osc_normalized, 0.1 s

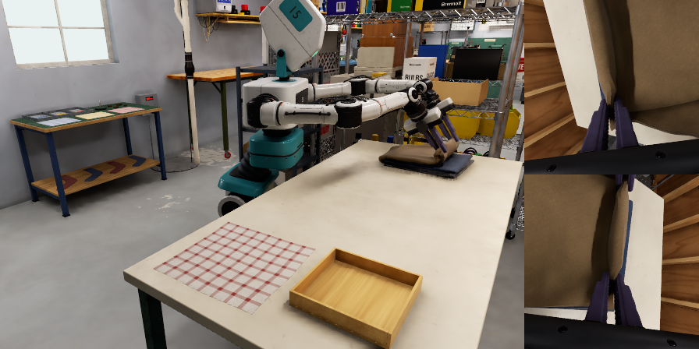R 685 40 91, 57 23 -79, 82 -29 50, 10. L 747 218 90, 55 -17 -81, -77 27 -58, 10. Base. Camera 496 -1483 499, -31 89 -34, 94 33 -2

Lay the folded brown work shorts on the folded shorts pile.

[0.020, -0.002, -0.013, 0.000, 0.000, 0.000, 0.92, 0.020, -0.001, -0.013, 0.000, 0.000, 0.000, 0.92, 0.000, 0.000, 0.000]
